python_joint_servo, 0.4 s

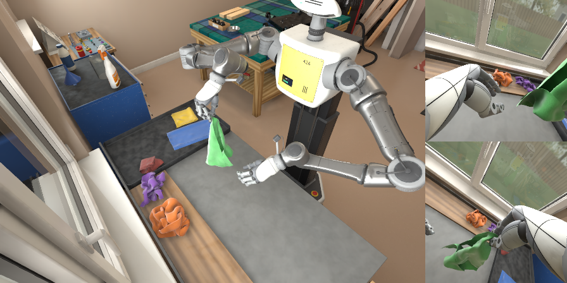R joints 79 42 -55 126 58 -106 89, 592 -42 418, 0 0 -100, 100 1 0, 0, tips 17 44 135, 27 55 136, 6 52 136, -11 51 132. L joints 38 68 -72 129 -6 -41 142, 563 135 222, 21 -74 -63, -96 -27 -1, 24, tips 15 -31 134, 24 -72 135, 7 -71 135, -11 -72 131. Torso joints 790. Base. Camera 994 607 1061, -37 -59 -72, -81 59 -7
right.servo_j([1.374, 0.735, -0.961, 2.192, 1.017, -1.844, 1.548])
right.gripper.move(0.000)
right.move_thumb(0.017, 0.044, 0.135)
right.move_index(0.027, 0.055, 0.136)
right.move_middle(0.006, 0.052, 0.136)
right.move_ring(-0.011, 0.051, 0.132)
left.servo_j([0.656, 1.182, -1.248, 2.257, -0.109, -0.724, 2.483])
left.gripper.move(0.024)
left.move_thumb(0.015, -0.031, 0.134)
left.move_index(0.024, -0.072, 0.135)
left.move_middle(0.007, -0.071, 0.135)
left.move_ring(-0.011, -0.072, 0.131)
torso.move(0.790)
base.move(0.000, 0.000, 0.000)

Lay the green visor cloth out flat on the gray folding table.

right.move_thumb(0.020, 0.066, 0.126)
right.move_index(0.022, 0.041, 0.130)
right.move_middle(0.006, 0.045, 0.132)
left.servo_j([0.611, 0.997, -1.244, 2.256, -0.218, -0.940, 2.558])
left.gripper.move(0.027)
left.move_thumb(0.015, -0.029, 0.134)
left.move_index(0.025, -0.072, 0.136)
left.move_middle(0.007, -0.072, 0.135)
